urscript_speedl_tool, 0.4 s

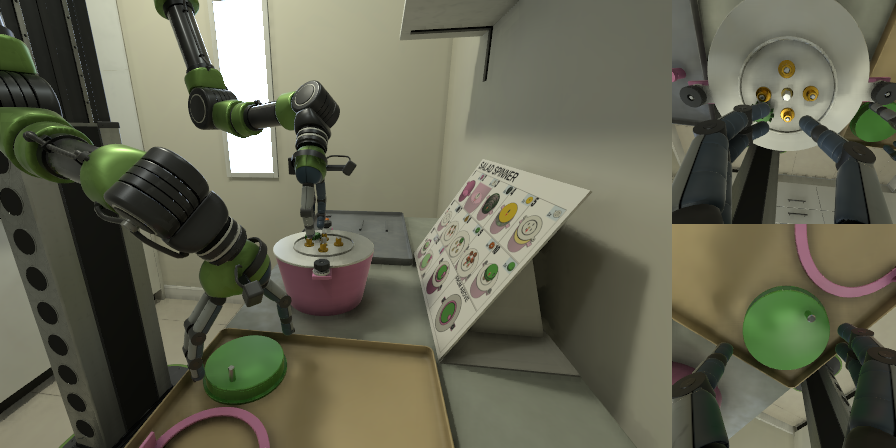R -131 286 365, 0 100 0, -81 0 -59, 116, tips 0 -67 145, 12 66 147, -12 66 147. L -48 180 584, 0 100 2, -11 2 -99, 32, tips 0 26 146, 12 -23 147, -12 -24 147. Base. Camera 336, 0 29 96, 100 1 0

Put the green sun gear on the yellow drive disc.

speedl(in_tool([0.000, 0.000, 0.000, 0.00, 0.00, 0.00]), a=5) # right
rq_move(21) # right
set_thumb([0.000, 0.000, 0.000]) # right
set_index([0.000, 0.000, 0.000]) # right
set_middle([0.000, 0.000, 0.000]) # right
speedl(in_tool([-0.015, -0.035, 0.002, 0.01, 0.02, 0.67]), a=5) # left
rq_move(183) # left
set_thumb([0.000, 0.000, 0.000]) # left
set_index([0.000, 0.000, 0.000]) # left
set_middle([0.000, 0.000, 0.000]) # left
set_base([0.000, 0.000, 0.000])
